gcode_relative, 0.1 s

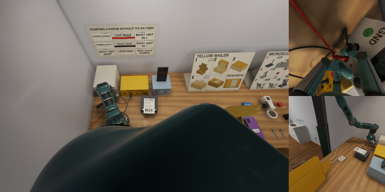R 549 -147 33, 39 -32 -87, 67 -55 50, 30, tips 0 29 103, 17 10 153, -19 11 152. Base. Head -42 62. Camera 79 -44 860, 35 -31 -88, -67 -74 0

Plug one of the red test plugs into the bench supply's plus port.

G91 G1 X-2.4 Y1.7 Z0.6 A-2.3 B-2.1 C0.0 S31.5
M100 (thumb) 0.0 0.1 1.0
